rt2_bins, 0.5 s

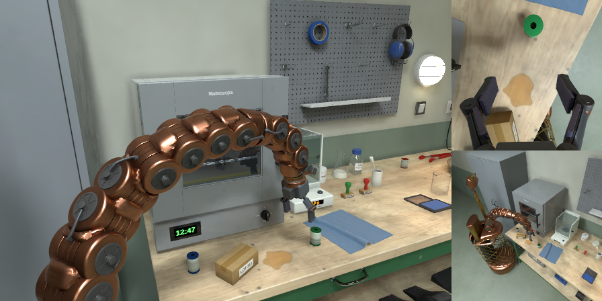R 658 -295 142, 22 -10 -97, -39 -92 0, 81. Camera -223 -458 612, 87 42 -27, 42 -91 -3

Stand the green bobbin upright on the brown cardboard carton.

0 163 102 107 127 119 116 40
